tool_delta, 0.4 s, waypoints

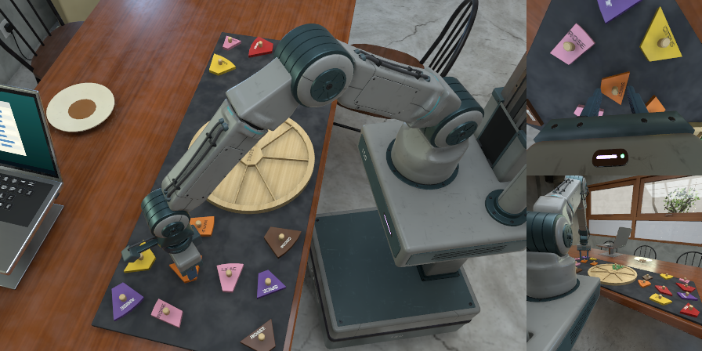R -176 886 379, 0 100 0, -56 0 83, 46. Base. Camera 1661, -1 82 57, 100 1 0

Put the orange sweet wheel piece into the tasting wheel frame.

R500501512500500500466 B500500500
